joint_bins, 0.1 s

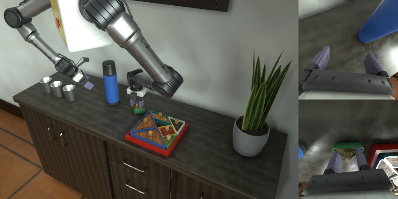R joints 36 9 -106 89 -146 73 -125, 236 42 901, 0 0 -100, 67 -74 0, 40. L joints -66 34 -20 118 -69 -31 93, 27 278 973, 64 0 -77, 0 -100 0, 94. Torso joints 643. Base. Camera -176 -1041 1719, 34 75 -56, 91 -42 -2

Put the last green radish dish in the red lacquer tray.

128 128 128 128 128 128 128 0 128 128 128 128 128 128 128 255 128 128 128 128
